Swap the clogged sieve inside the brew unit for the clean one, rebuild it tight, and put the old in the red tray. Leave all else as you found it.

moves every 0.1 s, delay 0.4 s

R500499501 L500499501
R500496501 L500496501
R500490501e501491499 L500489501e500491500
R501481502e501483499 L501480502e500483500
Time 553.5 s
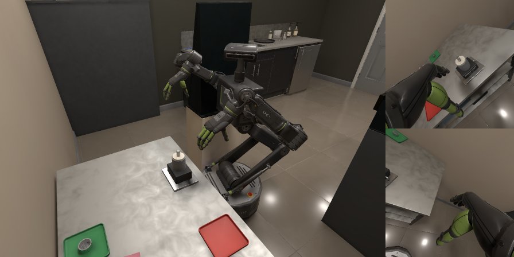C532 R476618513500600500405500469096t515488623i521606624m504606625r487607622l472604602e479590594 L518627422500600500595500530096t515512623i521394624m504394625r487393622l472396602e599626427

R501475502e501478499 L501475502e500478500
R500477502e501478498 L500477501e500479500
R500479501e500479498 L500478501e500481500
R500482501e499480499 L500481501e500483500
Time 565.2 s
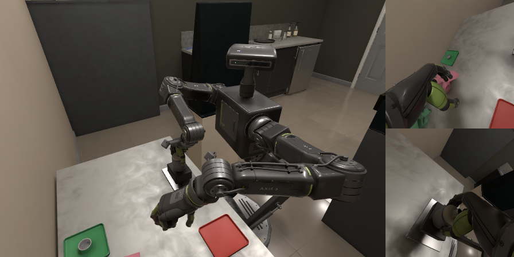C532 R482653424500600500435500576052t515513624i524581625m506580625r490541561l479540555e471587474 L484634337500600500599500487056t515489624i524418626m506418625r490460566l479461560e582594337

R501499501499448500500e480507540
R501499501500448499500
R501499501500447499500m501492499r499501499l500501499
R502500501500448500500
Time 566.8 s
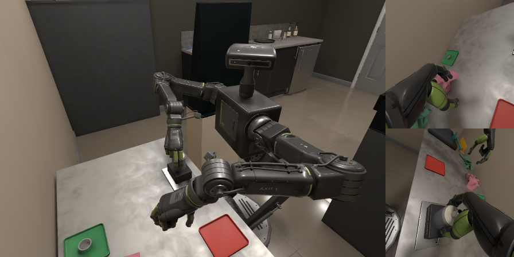C532 R482653424500600500505500400056t514510624i524581626m506582625r490542557l478542551e455599521 L484634336500600500599500487056t515489624i524418626m506418625r490460566l479461560e582594337

R499499502500532501500r500500502
R499498501500540501500r500500502l500500502
R500498501500545500500r500500502
R500499501500549500500r500500502
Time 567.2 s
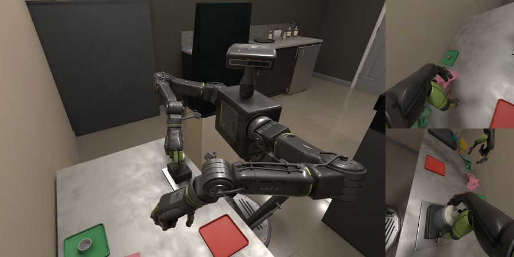C532 R482653424500600500503500400065t515506624i524587626m507587625r490540562l478540554e455599521 L484634337500600500599500487056t515489624i524418626m506418625r490460566l479461560e582594337

R500499501500552501500r500500502l500500502
R501499501501554501500
R501499501501554500500
R501499501501554500500l501499501e521490451
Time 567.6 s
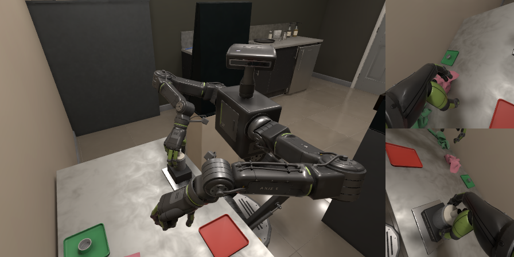C532 R481653424501600500449500414066t515506624i524587626m507587625r490540564l478540557e456594513 L484634337500600500599500487056t515489624i524418626m506418625r490460566l479461560e582594337

R501499502501554501500
R501498502501554501500
R502499501500554500500
R501500501500554500500
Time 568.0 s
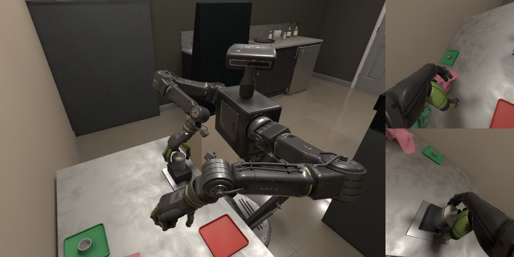C532 R481653424501600499403500476066t515506624i524587626m507587625r490540566l478540559e462589492 L484634336500600500599500487056t515489624i524418626m506418625r490460566l479461560e582594337

R501500502501554500500e512506479
R501499502501554500500t500505500i500495500m500495500e511500485
R501498501500554501500
R501499501499549500500t500505500i500495500m500495500
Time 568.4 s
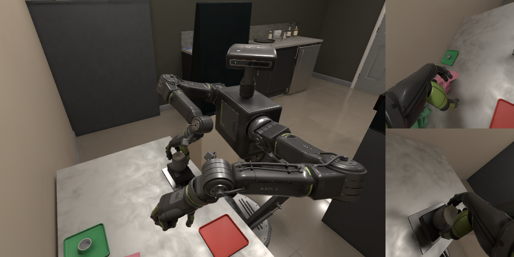C532 R481652424500600499423500563066t515506624i524587626m507587625r490540566l479539560e470591474 L484634336500600500599500487056t515489624i524418626m506418625r490460566l479461560e582594337

R501500501499531500500t500504500i500495500m500495500e499504499
R500499502500514500500t500504500i499500500
Rt501501500i499499500m500499500
R501499501500498500500t501507499i499497499m500498499r500500498l500501499
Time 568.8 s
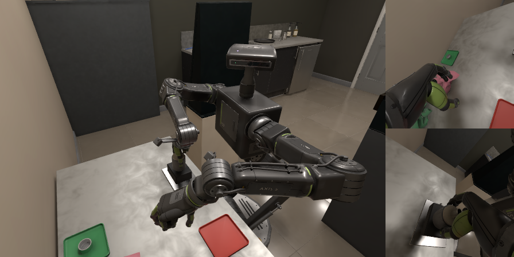C532 R481652424500600501484499599059t515510624i524583626m507584625r490540566l479539560e473591470 L484634336500600500599500487056t515489624i524418626m506418625r490460566l479461560e582594337

R501499501500494500500t502513499i500494500m499495499r500500497l500500497
R501499501500487500500t501515499i500493500m499493499l501500497
R500499502499471500500t500515498i500491499m500492498r500500497l501500497
R500499502499455500500r500500497l501501497
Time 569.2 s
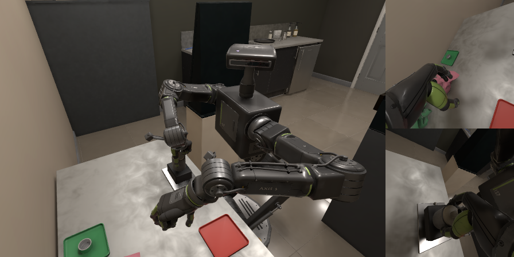C532 R481653424500600500514500599055t514511624i524582626m507581626r490540566l479539560e472592470 L484634337500600500599500487056t515489624i524418626m506418625r490460566l479461560e582594337

R500499501500449500500i499491499r500500497
R500498501500448500500t500515498m500493499r500500497l500500498
R500498501500448500500r500500497l500500498
R500499501500448500500e493487520
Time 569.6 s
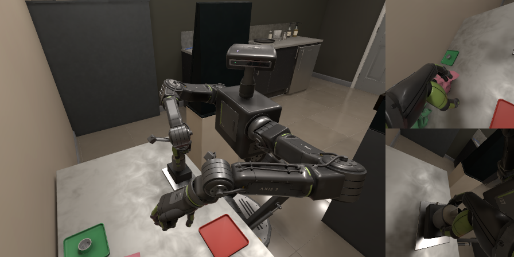C532 R482653424500600500481500598052t515513624i524580625m506580625r490540562l479539556e473590471 L484634336500600500599500487056t515489624i524418626m506418625r490460566l479461560e582594337

R500499501500447500500r500501498l500501498e488493526
R500499501500447500500
R500499501500448499500
R500499501500448499500t502515499r499501499l500501499e479510543
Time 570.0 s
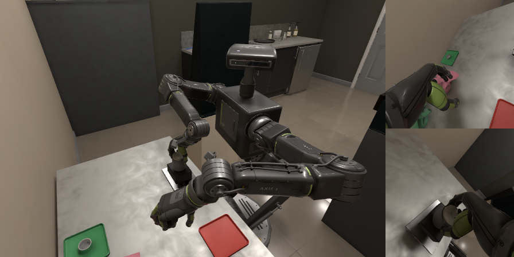C532 R481653424500600500417500555052t514513624i523580625m506580625r490540559l479540553e470585477 L484634337500600500599500487056t515489624i524418626m506418625r490460566l479461560e582594337

R500499501500448500500
R500499501500448500500
R500500501500449499500t501515498i500493499m500494499r500501499
R500500501500450499500
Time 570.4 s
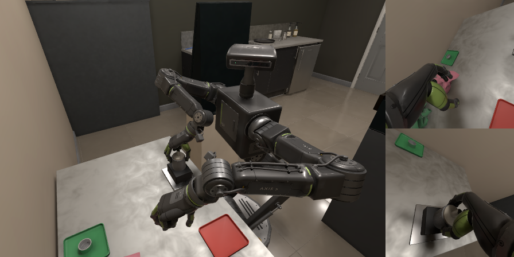C532 R481652424500600500401500488052t514513624i523580625m506580625r490541557l479541552e465585489 L484634337500600500599500487056t515489624i524418626m506418625r490460566l479461560e582594337

R500500501499454499500
R500500501499458499500
R500500501500466499500t500508500i500496500m500497500
R500500501500479500500t500501500i500499500m500499500
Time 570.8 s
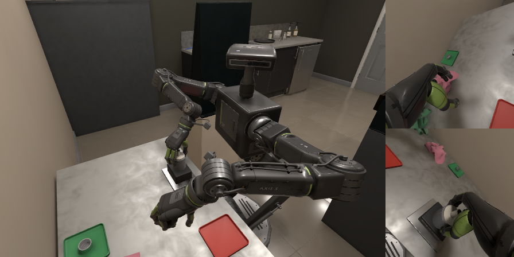C532 R481652424500600501446500416052t515512624i524580625m506579625r490542556l478542551e456593514 L484634337500600500599500487056t515489624i524418626m506418625r490460566l479461560e582594337

R501500501500490500500t500498500i500502500m500502500
R501500502t499496500i500504500m500504500
Rt499495500i500506500m500507500r500499502l500499501
Rr500499504l500499504
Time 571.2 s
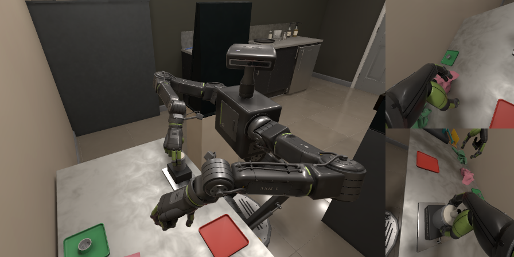C532 R481652424500600500496500400052t516512624i524580625m506579625r490542556l478542551e455598520 L484634337500600500599500487056t515489624i524418626m506418625r490460566l479461560e582594337

Rt500498500l500499503
R500499501500508500500r500499506l501499505
R500499501500523500500t500501500l500500503e501494494
R501499501500534500500r500499504l500500503
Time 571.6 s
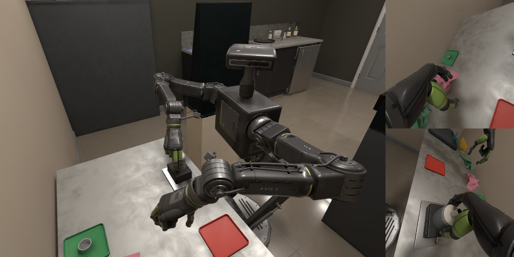C532 R481652424500600500505500400061t515508625i524584625m506584625r490542556l478541551e455600521 L484634336500600500599500487056t515489624i524418626m506418625r490460566l479461560e582594337

R501498501500541501500r500500502
R501498501500546501500r500500502l500500501
R501498500500550500500l501500501
R501499501500552500500
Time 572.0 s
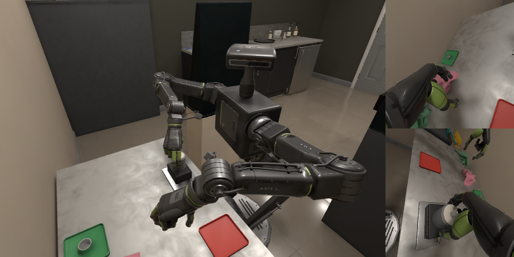C532 R481652424500600500489500401066t515506625i524587625m506587625r490540563l478540557e455598520 L484634337500600500599500487056t515489624i524418626m506418625r490460566l479461560e582594337

R500499501500554501500
R501499501501554501500l500499501
R502499501501554501500e524484452
R501499502501555500500e525486458
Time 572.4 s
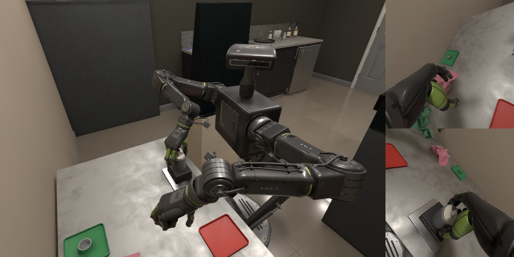C532 R481652424501600500423501437065t515507625i524587625m506587625r490540566l479540558e459591502 L484634336500600500599500487056t515489624i524418626m506418625r490460566l479461560e582594337

R501498502501555500500
R502499502501554500500
R501499501500554500500
R501499501500553500500
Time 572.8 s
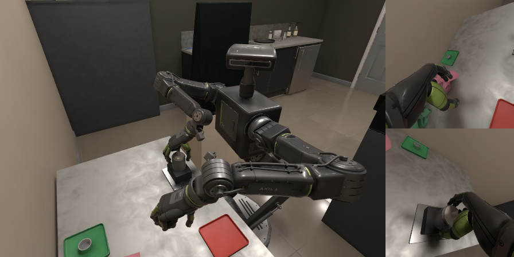C532 R481652424500600499401500513065t515507625i524587625m506587625r490540566l479539559e468585482 L484634336500600500599500487056t515489624i524418626m506418625r490460566l479461560e582594337

R501500502500553500500t500504500i500494500m500495500e506507487
R501500502500554501500
R501499501500545501500t500504500i500494500m500495500
R501499501500525500500t500504500i500496500m500495500
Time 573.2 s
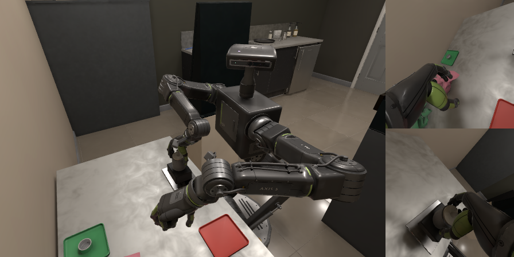C532 R481652424500600500443500582065t515507625i524587625m506587625r490540566l479539559e472590472 L484634336500600500599500487056t515489624i524418626m506418625r490460566l479461560e582594337

R500499501500510500500t500504500i499500500
R501499501500502500500t500501500i499499500m500499500
R501499501500497500500t500506500i499496500m500497499r500500499l500500499
R501499501499493500500t501512499i500493500m500494499r500500497l501500497
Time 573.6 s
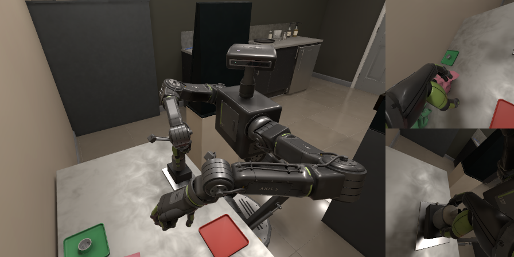C532 R482652424500600500505500600057t515510625i524581625m506582625r490540566l479539559e472592470 L484634336500600500599500487056t515489624i524418626m506418625r490460566l479461560e582594337

R501499501499483500500t501514498i500492499m500493498
R500499501500465500500t500513498r500500497l501501497e505491498
R500499501500452500500t500514498i499491499m500492498r500500497l501500498
R500498501500448500500m500492499r500500497l500500498
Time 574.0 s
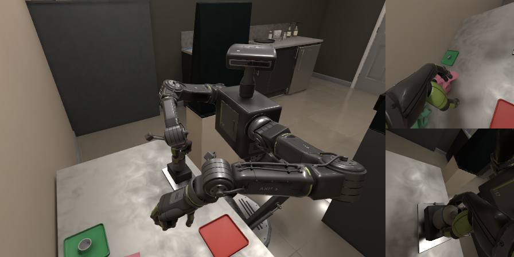C532 R481652424500600501513499599055t515511625i524581625m506581625r490540566l478539559e472593470 L484634337500600500599500487056t515489624i524418626m506418625r490460566l479461560e582594337

R500498501500448500500r500500497l500500498
R500499501500448500500
R500499501500448500500r500501497l500501498
R500499501500448499500
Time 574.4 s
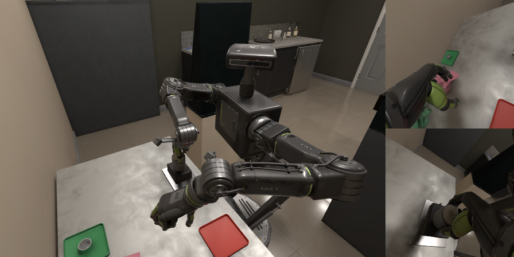C532 R481652424500600500457500590052t515513624i524580625m506580625r490540561l479540555e473588472 L484634336500600500599500487056t515489624i524418626m506418625r490460566l479461560e582593337

R500499501500448499500e483500534
R500499501500448500500r499501499l500501499
R500499501500448500500e478513545
R500499501500447499500
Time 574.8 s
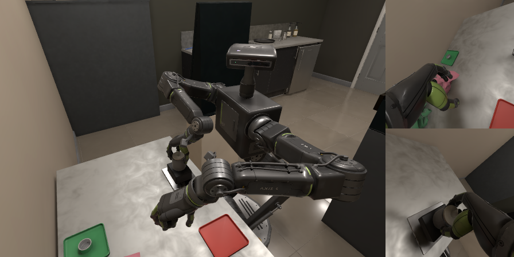C532 R481652424500600500405500532052t515512624i524580625m506580625r490540558l479540553e468584482 L484634337500600500599500487056t515489624i524418626m506418625r490460566l479461560e582593337

R500499501500448499500i500493500m500494499r500501499l500501499
R500500502500449499500
R500500502500451499500
R500500502500456499500t500514499r500501499
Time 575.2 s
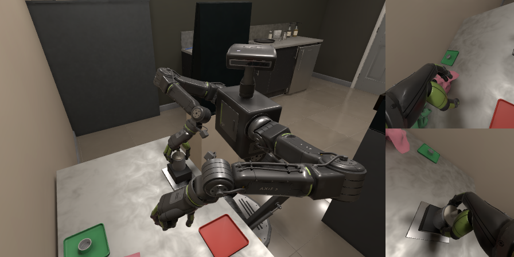C532 R481652424500600500407500463052t515512624i524579625m506579625r490541557l478541552e462587495 L484634337500600500599500487056t515489624i524418626m506418625r490460566l479461560e582594337

R500500502500459499500t499512499i499494499m500495499
R499500502500470499500t500505500i500497500m500497500
R499500501500484499500t500499500i500501500m500501500r500499500
R500500501500493499500t500497500i500502500m500502500e500500500
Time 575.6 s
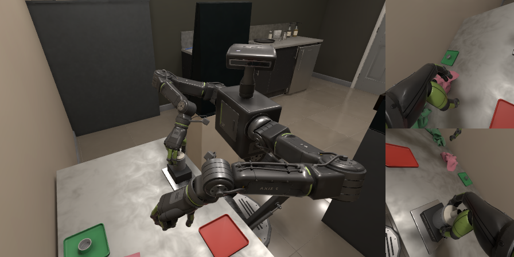C532 R481652424500600500467500406052t516512624i524579626m506580625r490542556l478542551e456596518 L484634337500600500599500487056t515489624i524418626m506418625r490460566l479461560e582594337

Rt499496500i500504500m500504500
R500500502501500500500t499495500i500507500m500506500r500499502l501498502
Rt499497500i500505500r500499506l500499503
R501499501500501500500t499499500r500499505l500499504
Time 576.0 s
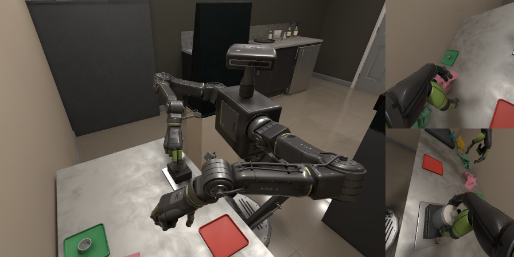C532 R481652424500600499503499400054t517511624i524580626m506580625r490542556l478542551e455600521 L484634336500600500599500487056t515489624i524418626m506418625r490460566l479461560e582594337

R501499501500512500500l500499503
R501499501500528500500r500501504l501498504e501493491
R501499501500538500500
R501499501500544500500l501499504
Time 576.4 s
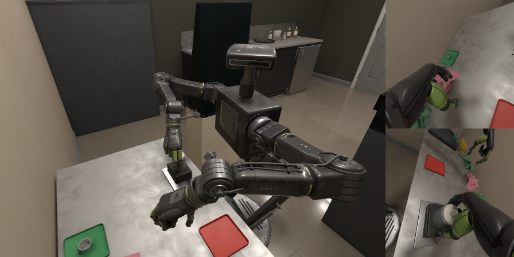C532 R481652424500600500505500400066t516506624i524587626m506586625r490540560l478541553e455599521 L484634337500600500599500487056t515489624i524418626m506418625r490460566l479461560e582594337

R501498501500548501500r500500502l500500502
R501498501500551501500
R501499501500553501500r500499501
R501499501500554500500
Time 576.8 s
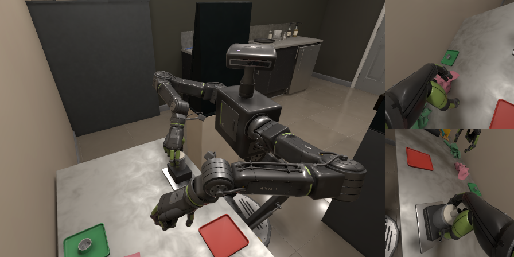C532 R481652424501600500462500407066t515506624i524587626m506587625r490541564l479539558e456595515 L484634337500600500599500487056t515489624i524418626m506418625r490460566l479461560e582594337

R501499501501555500500e522487449
R501499502501555500500e526483454
R501498502501554501500
R501498501501554500500
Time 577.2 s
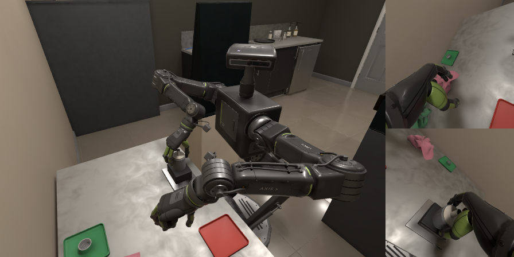C532 R481652424500600499413500451066t515506624i524587626m506587625r490541566l478539559e459590500 L484634336500600500599500487056t515489624i524418626m506418625r490460566l479461560e582594337

R502500501501554500500
R501500502501554500500
R501499502500554500500t500503500i499497500m500496500e507510484
R501499501500554500500t500505500i499496500m500495500e506505489
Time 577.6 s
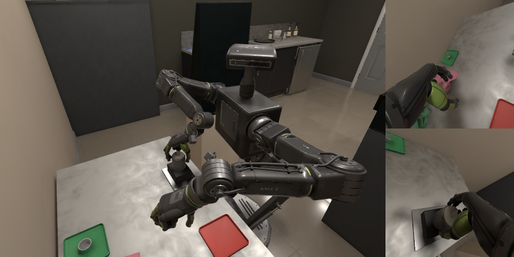C532 R481652424500600499409500541066t515506624i524587626m506587625r490540566l478539559e470586477 L484634336500600500599500487056t515489624i524418626m506418625r490460566l479461560e582594337

R501499501500552500500i500496500m500495500
R501499501500537501500t500504500i500496500m500495500
R500499502500518500500t500504500i500495500m500496500
R501499502t500504500m500500499
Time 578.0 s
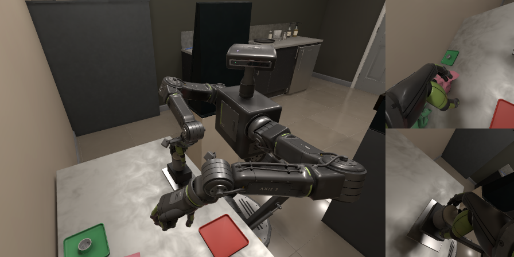C532 R481652424500600500468500595062t515508624i524586626m506585625r490540566l478539559e473590470 L484634336500600500599500487056t515489624i524418626m506418625r490460566l479461560e582594337

Ri500499500m500498500
R501499501500496500500t501509499i500497499m500495499r500500498l501500498
R501499501500491500500t501515498i499494499m500493499r500500497
R500499501499476500500r500500497l501501497
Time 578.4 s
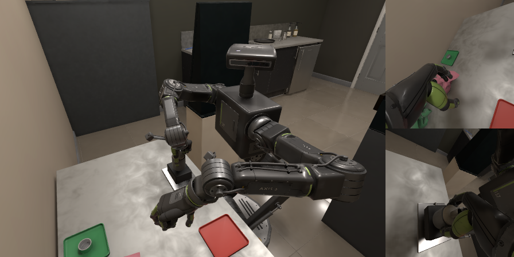C532 R481652424500600501514499599055t515511625i524581626m506581626r490540566l478539559e472592470 L484634337500600500599500487056t515489624i524418626m506418625r490460566l479461560e582594337

R500499501499458500500t500515498i499492499m500491498r500500497
R500499502500449501500r500500497l500500498
R500499501500448500500r500500497l500500498e500486509
R499498501500448500500m500492499r500500497l500500498
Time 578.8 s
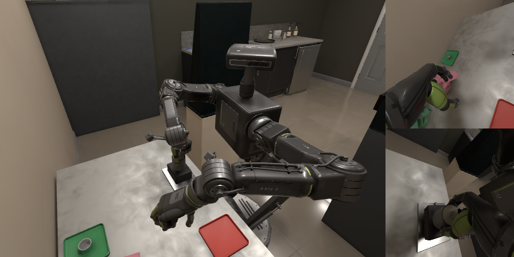C532 R482652424500600501507499600053t516513624i524581625m506581625r490540564l479539558e472592470 L484634336500600500599500487056t515489624i524418626m506418625r490460566l479461560e582594337

R499498501500448500500
R500499501500448500500r500501497l500501498
R500499501500448500500e484499530
R499499501500448499500
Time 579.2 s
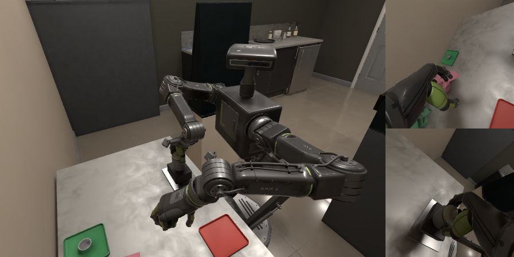C532 R481652424500600500441500581052t516513624i524580625m506580625r490540561l479540555e472587472 L484634337500600500599500487056t515489624i524418626m506418625r490460566l479461560e582594337

R499499501500448499500r499501499l500501499e479509542
R500499501499448500500
R500499501499448500500
R499500501500449499500r500501499
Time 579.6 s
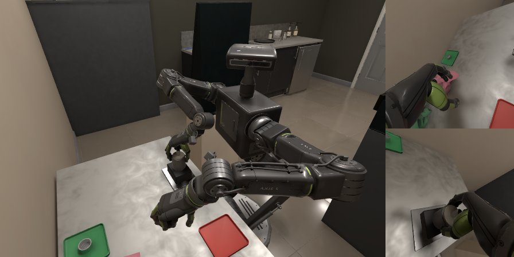C532 R481652424500600500400500504052t515513624i524580625m506580625r490541557l479541552e465584488 L484634337500600500599500487056t515489624i524418626m506418625r490460566l479461560e582594337

R499500501500449499500
R500500502500453499500
R499500502500457499500
R499500501500462499500t499511499i500495500m500495499
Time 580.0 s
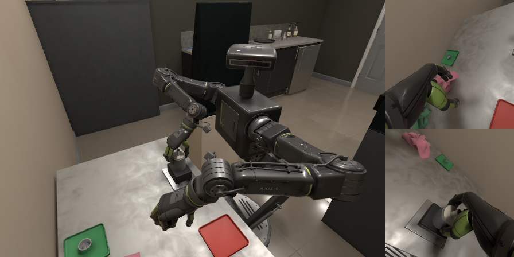C532 R481651424500600500427500432052t516512624i524580625m506579625r490542557l478542552e458590508 L484634337500600500599500487056t515489624i524418626m506418625r490460566l479461560e582594337

R499500502499475499500t499503500i500498500m500498500
R499500502500489499500t500498500i500501500m500501500
R500500501501496499500t500496500i500503500m500503500
R500500501t499494500i499505500m500506500r500500501
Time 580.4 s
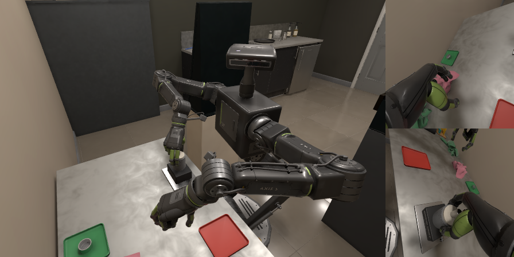C532 R481651424499600500481500402052t517513624i524580625m506579625r490542556l478542551e456596519 L484634336500600500599500487056t515489624i524418626m506418625r490460566l479461560e582594337

Ri499505500m500506500r500498503l500498504
Rt499498500i500503500r500498506l500499503
R501500501500504500500t499500500m500501500r500499504l501498504
R501500501500519500500l501498503
